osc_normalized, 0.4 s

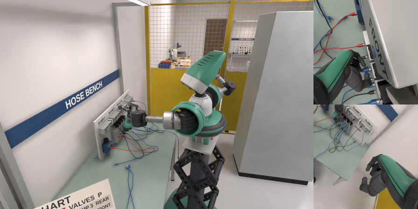R 288 -482 384, 0 0 -100, 91 42 0, 11, tips 17 29 107, 18 65 108, 7 44 74, -10 41 66, -22 39 59. L 615 73 107, 58 -25 -78, 37 -77 52, 10, tips 17 -29 106, 18 -65 108, 7 -43 73, -10 -41 63, -22 -40 57. Base. Camera -275 1049 886, 46 -79 -40, -87 -50 -1

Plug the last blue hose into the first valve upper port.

[0.000, 0.000, 0.000, 0.000, 0.000, 0.000, 0.79, 0.000, 0.000, 0.000, 0.000, 0.000, 0.000, 0.000, 0.000, 0.000, 0.000, 0.000, 0.000, 0.000, 0.000, 0.000, -0.264, -0.118, 0.178, -0.371, 0.196, 0.187, 0.79, 0.000, 0.000, 0.000, 0.000, 0.000, 0.000, 0.000, 0.000, 0.000, 0.000, 0.001, 0.007, 0.006, 0.002, 0.007, 0.000, 0.000, 0.000]
